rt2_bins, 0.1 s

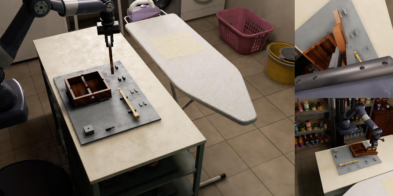R 651 107 227, 0 3 -100, 96 -28 -1, 13. Base. Camera 175 -1435 1198, 31 70 -64, 91 -42 -2

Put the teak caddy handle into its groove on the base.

0 118 123 127 129 129 108 254 128 128 128
